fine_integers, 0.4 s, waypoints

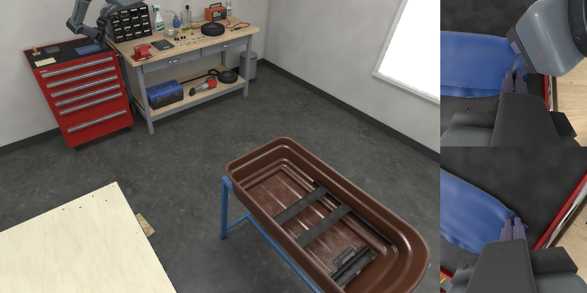R 567 -51 986, 39 14 -91, 35 -94 0, 6. L 501 -13 988, 61 -30 -74, -44 -90 0, 7. Base. Camera -1779 1496 2049, 40 -62 -68, -84 -55 0
56739,-5073,98596,-29580,-5287,-6345,589,50051,-1350,98791,27094,-6258,10543,746,0,0,0

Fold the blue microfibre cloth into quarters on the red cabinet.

56173,-4662,104102,-29527,-5138,-6282,107,49411,-872,104389,27199,-6321,10443,581,0,3,-1
